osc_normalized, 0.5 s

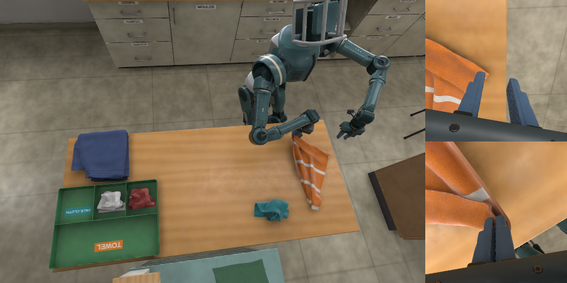R 345 -138 98, -1 -1 -100, -82 -57 1, 3. L 525 45 145, 8 -5 -100, 71 70 2, 30. Base. Camera 450 -959 1323, -26 29 -92, 60 80 8

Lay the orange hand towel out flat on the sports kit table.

[0.000, 0.000, 0.000, 0.000, 0.000, 0.000, 1.00, 0.141, -0.528, -0.261, -0.121, -0.125, 0.333, 0.45, 0.000, 0.000, 0.000]
